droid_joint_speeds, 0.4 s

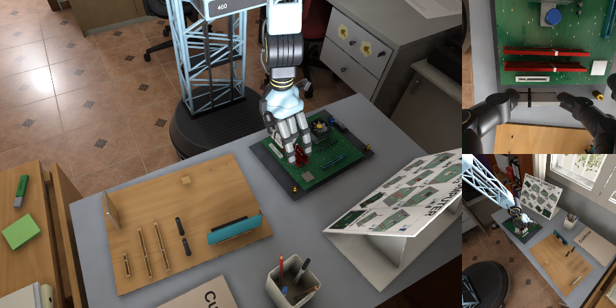R joints 6 37 -6 117 16 20 -30, 660 -111 845, 12 1 -99, 99 8 12, 47, tips 0 -37 175, 30 95 176, 0 33 177, -30 99 175. Torso joints 504. Camera 1147 -508 1552, -55 27 -79, 45 89 -1

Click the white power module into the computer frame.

[0.02, 0.08, 0.04, 0.00, 0.02, -0.09, -0.01, 0.79, 0.000, 0.000, 0.000, 0.000, 0.000, 0.000, 0.000, 0.000, 0.000, 0.000, 0.000, 0.000, 0.000]
